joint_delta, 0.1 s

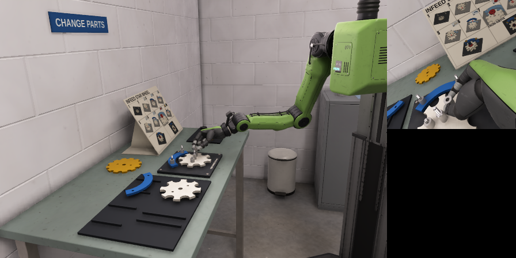R joints 0 20 97 -34 94, 586 -284 66, 73 45 -51, 51 -86 -3, 4, tips 15 34 124, 15 62 125, 7 45 66, -10 42 58. Torso joints 785. Base. Camera 866 895 512, -21 -93 -29, -97 24 -5

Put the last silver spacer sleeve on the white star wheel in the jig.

R499499493508499496t501505499i501494498m500500500r500500500 B500500500
